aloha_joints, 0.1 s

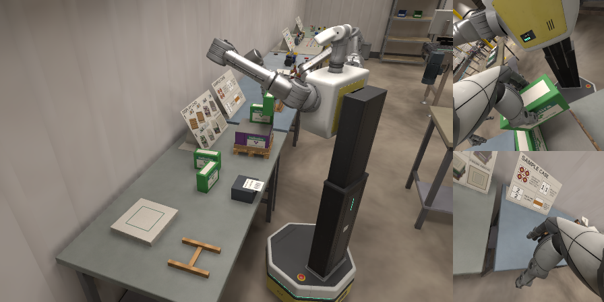R joints 99 82 -123 118 -135 36 -96, 542 -354 193, 0 0 -100, 100 0 0, 95, tips 9 -6 134, 24 103 137, 7 108 135, -11 108 132. L joints 107 50 -104 108 -31 62 86, 414 19 374, 0 1 -100, 82 57 0, 51, tips 13 -17 134, 25 -84 135, 7 -85 135, -11 -85 132. Torso joints 832. Base. Camera -652 1268 986, 65 -56 -51, -65 -76 0
[1.874, 0.875, -1.814, 1.880, -0.536, 1.078, 1.503, 0.49, 0.013, -0.017, 0.134, 0.025, -0.084, 0.135, 0.007, -0.085, 0.135, -0.011, -0.085, 0.132, 1.728, 1.439, -2.146, 2.066, -2.360, 0.636, -1.681, 0.92, 0.009, -0.006, 0.134, 0.024, 0.103, 0.137, 0.007, 0.108, 0.135, -0.011, 0.108, 0.132, 0.832, 0.000, 0.000, 0.000]

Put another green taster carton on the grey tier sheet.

[1.849, 0.873, -1.823, 1.889, -0.562, 1.047, 1.492, 0.35, 0.017, -0.056, 0.122, 0.024, -0.062, 0.130, 0.007, -0.072, 0.132, -0.011, -0.079, 0.131, 1.727, 1.438, -2.144, 2.067, -2.361, 0.638, -1.679, 0.93, 0.009, -0.006, 0.134, 0.025, 0.108, 0.135, 0.007, 0.108, 0.135, -0.011, 0.108, 0.132, 0.833, 0.000, 0.000, 0.000]
